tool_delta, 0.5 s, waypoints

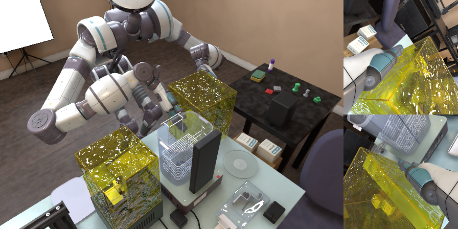R 79 729 867, 89 36 29, -3 66 -75, 29, tips 73 127 93, 37 172 125, 7 182 134. L 151 726 925, -45 26 -85, -82 -48 29, 29, tips 72 -128 92, 37 -172 126, 6 -182 134. Camera 934, 0 68 74, 100 -1 0

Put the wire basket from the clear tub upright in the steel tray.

R538492413495489486505t499501499i500505495m500506494 L522481429499500500506t500500499i501495494m500493493
